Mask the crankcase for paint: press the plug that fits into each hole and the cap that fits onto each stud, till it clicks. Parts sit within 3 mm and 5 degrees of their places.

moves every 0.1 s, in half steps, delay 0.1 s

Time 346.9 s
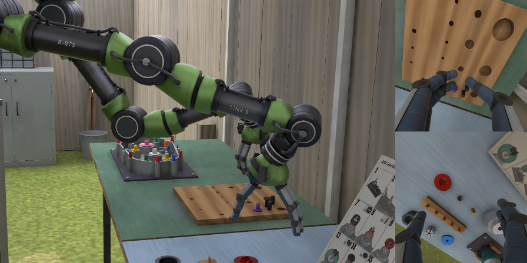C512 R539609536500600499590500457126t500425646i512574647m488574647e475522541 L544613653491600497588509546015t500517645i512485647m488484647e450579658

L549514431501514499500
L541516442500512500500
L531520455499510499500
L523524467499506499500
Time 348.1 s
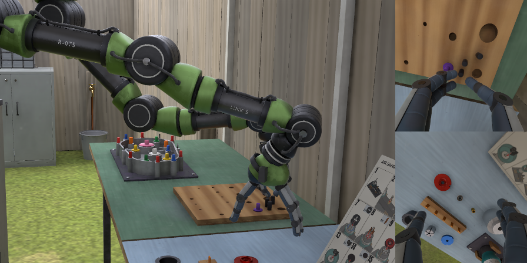C512 R539609536500600500590500457126t500425646i512574647m488574647e475522541 L556624636491600498593509535015t500517645i512485647m488484647e460570651

L497502500
L497500500
hold
hold
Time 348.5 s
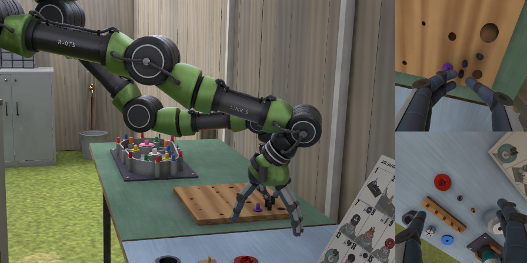C512 R539609536500600500590500457126t500425646i512574647m488574647e475522541 L556625637492600498593509535015t500517645i512485647m488484647e459570651

hold
hold
L497498503
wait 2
L499500501
L499504499
L499508499
L496510499
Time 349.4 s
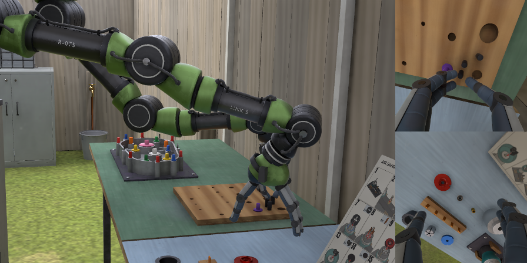C512 R539609536500600500590500457126t500425646i512574647m488574647e475522541 L556625637492600498593509535015t500517645i512485647m488484647e459570651

L497514500
L497516500
L500518500
L499518501
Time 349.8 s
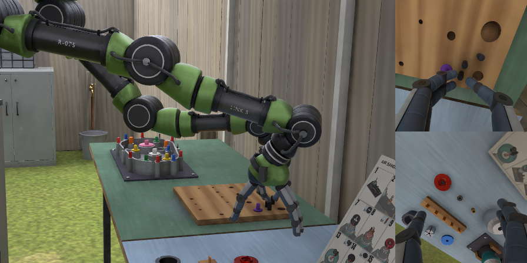C512 R539609536500600500590500457126t500425646i512574647m488574647e475522541 L556627636491600498593509535015t500517645i512485647m488484647e459570651

L497518500
L496514502
hold
L496504502
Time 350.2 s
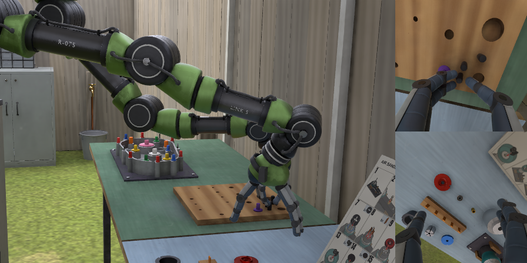C512 R539609536500600500590500457126t500425646i512574647m488574647e475522541 L556630636492600498593509535015t500517645i512485647m488484647e460570651

hold
hold
hold
L499500501
L499502501
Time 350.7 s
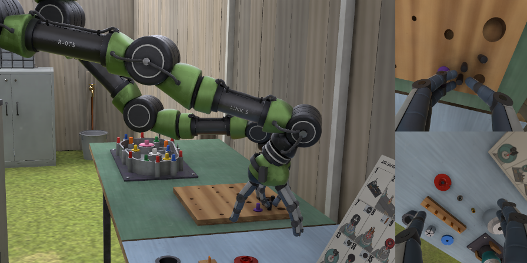C512 R539609536500600500590500457126t500425646i512574647m488574647e475522541 L556631636492600498593509535015t500517645i512485647m488484647e459570651

hold
L500500500
hold
hold
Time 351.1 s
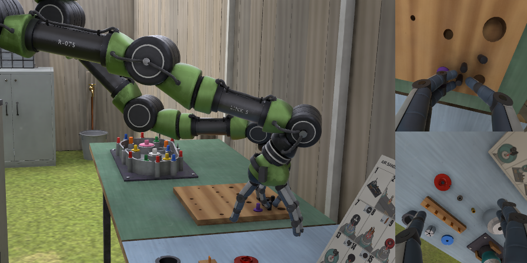C512 R539609536500600500590500457126t500425646i512574647m488574647e475522541 L556632637491600498593509535015t500517645i512485647m488484647e460569651

hold
Lt500497500i500504500m500504500
Lt500496500i500505500m500505500
Lt500496500i500505500m500505500
Lt500496500i500505500m500505500
